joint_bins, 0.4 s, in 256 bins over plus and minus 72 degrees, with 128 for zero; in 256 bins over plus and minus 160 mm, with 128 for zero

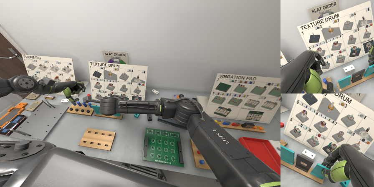R joints 70 -18 -92 87 32 -88 102, 363 254 121, -2 21 -98, 99 11 0, 0, tips 15 38 124, 23 53 126, 6 53 125, -10 42 57, -22 42 51. L joints 38 116 -62 119 123 -23 1, 347 430 196, 4 -37 -93, -99 -10 0, 30, tips 16 -16 108, 16 -78 108, 6 -43 74, -10 -40 66, -21 -39 60. Torso joints 443. Base. Camera 97 24 610, 64 16 -75, 25 -97 0

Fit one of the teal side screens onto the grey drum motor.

130 127 131 129 130 125 127 0 128 128 128 128 128 128 128 128 128 128 128 128 128 128 128 128 128 128 128 128 128 128 81 128 128 128 128 128 128 128 128 128 128 128 128 128 128 128 128 128 128 128
